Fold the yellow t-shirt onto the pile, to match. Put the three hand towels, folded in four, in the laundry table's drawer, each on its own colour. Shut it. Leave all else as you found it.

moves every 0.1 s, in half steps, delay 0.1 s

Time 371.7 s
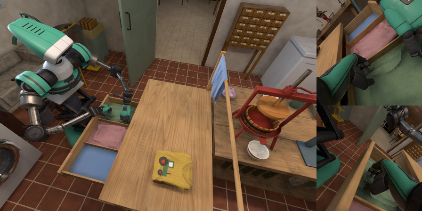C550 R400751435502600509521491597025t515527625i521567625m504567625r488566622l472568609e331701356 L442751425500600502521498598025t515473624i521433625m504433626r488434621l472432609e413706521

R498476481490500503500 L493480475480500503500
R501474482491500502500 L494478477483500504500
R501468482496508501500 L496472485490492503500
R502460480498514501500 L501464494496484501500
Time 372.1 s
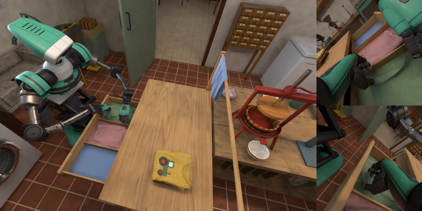C550 R400746431500600501521499598025t515527625i521566626m504567625r487567622l473569609e332698355 L441747420497599489521512597024t515473624i521433625m504433626r488433621l472431609e412708521

R504452479500520500500 L503452500497480500500
R505446481500520500500 L503446498500482500500
R506444482500520500500 L503440498500482500500
R506444482500518500500 L505440496500480500500
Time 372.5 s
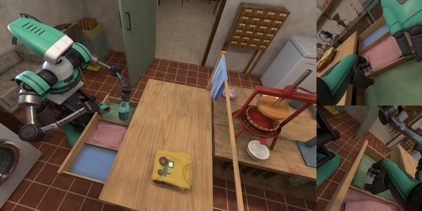C550 R401739428500600500531500595025t515527625i521566626m504567625r487567622l473569609e329694352 L441740419498599486510514598024t515473624i521433625m504433626r488433621l472431609e413707524

R508446484500520500500e496470488 L506440498500480500500
R506450485500520500500 L506444498500480500500
R506458488500520500500 L504454499500480500500
R504468492500518500500 L502466499500482500500
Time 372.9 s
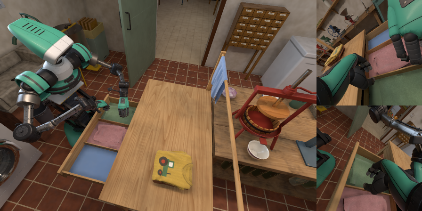C550 R402726424500600500546500589025t515527625i521566626m504567625r487567622l473569609e328689350 L443727418501599486495514599024t515473624i521433625m504433626r488433621l472431609e415703524

R502482496 L500482500500488500500e505488503
hold
hold
hold
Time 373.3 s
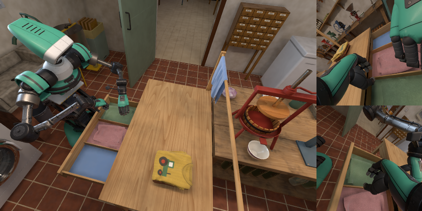C550 R403722422500600500553500585025t515527625i521566626m504567625r487567622l473569609e327687349 L443722418502599486486514598024t515473624i521433625m504433626r488433621l472431609e416701525

hold
hold
R506482482503512498500t500496500i500505500m500505501r500505500l500505500 L507482509497492500500t500506500i500494500m500494499r500494500l500494500
R514464463505526493500t500490500i500510500m500510501r500510500l500509500 L518466519493482498500t500512500i500489500m500489499r500489500l500488500
R520452445505532491500t500488500i500512500m500512500r500510500l500509500 L527452527492478496500t500512500i500489500m500488500r500489500l500488500
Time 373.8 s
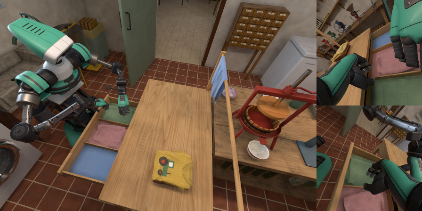C550 R403721421501600501555499583026t515526625i521567626m504568625r487568622l473570609e326686349 L443721418502599486484514598026t515474624i521432625m504432626r488432621l472430609e416701526

R523448438508530491500r500509500l500507500 L529446530492478496500i500493500r500492500
R528442432508530491500l500505500 L535438534492478496500
R531438429508532491500 L537436534493478498500
R532432428507532492500 L539432536495476497500
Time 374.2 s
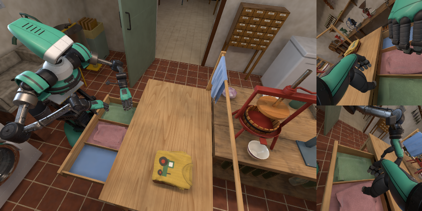C550 R408710409508600505572491569049t515515625i521579626m504579625r487579622l472580609e318682346 L450710424507598480470521593049t514485624i521421625m504421625r488421621l472418609e416699531

R534428427505530491500 L537430534495476497500
R535428431505530491500 L537428530492478496500
R536430436507530489500 L536426525492478496500
R536430446508530491500 L529428518493478498500
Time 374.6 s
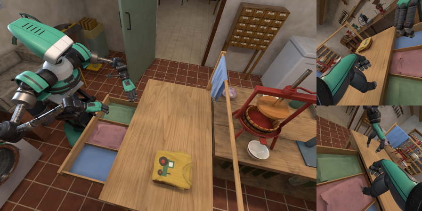C550 R415696395515599507584483551050t515515625i521579626m504579625r487580622l472582609e315678345 L458696431513597477455526586050t515486624i521421625m504421625r488420621l472418609e417694534

R536430456507530489500 L526428510493478498500
R538428464506528488500e518480501 L523430500492480493500
R540428470503524485500 L521428494491482492500
R542426476500520484500 L518424491490484490500
